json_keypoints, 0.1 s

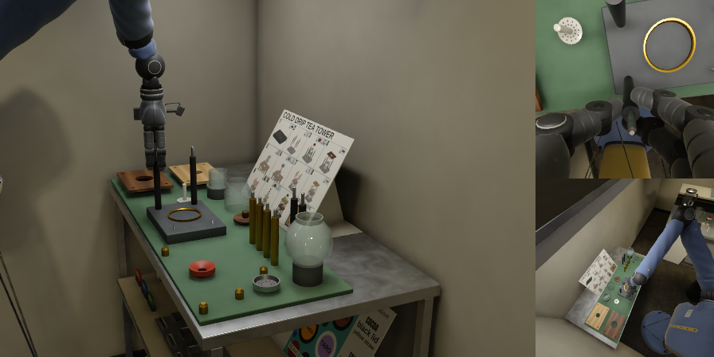R 584 17 174, 0 1 -100, -3 -100 -1, 1, tips 0 -12 176, 15 15 178, -15 8 176. Base. Camera 482 -1605 643, 24 92 -31, 97 -25 1
{"arm": {"points": [583.9, 16.1, 293.6, 584.4, 27.6, 173.7, 583.8, 6.9, 173.5], "thumb": [0.0, -11.6, 176.5], "index": [15.2, 15.4, 177.9], "middle": [-15.2, 7.8, 175.6]}, "base": [0.0, 0.0, 0.000]}

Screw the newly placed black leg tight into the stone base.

{"arm": {"points": [585.1, 14.7, 294.4, 587.5, 24.7, 174.4, 582.9, 5.2, 174.4], "thumb": [0.0, 10.5, 164.6], "index": [15.2, -3.1, 170.1], "middle": [-15.2, 2.8, 173.6]}}
